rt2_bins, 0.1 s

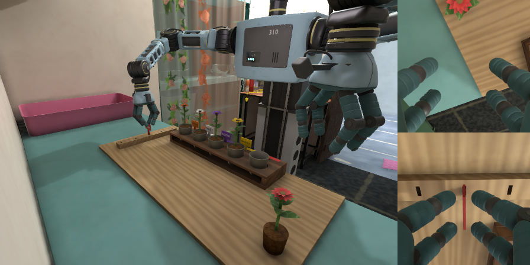R 469 -313 90, 0 14 -99, -100 1 0, 14, tips 19 -15 131, 19 15 131, -19 15 131, -19 -15 131. L 490 363 238, 0 0 -100, -42 -91 0, 48, tips 19 32 131, 19 -32 131, -19 -32 131, -19 32 131. Base. Camera 869 454 368, -63 -69 -36, -74 67 0

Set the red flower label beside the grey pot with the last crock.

0 128 128 128 128 128 128 221 128 128 128 128 128 128 128 128 128 128 128 128 128 128 128 128 128 128 146 128 128 128 128 128 128 128 128 128 128 128 128 128 128 128
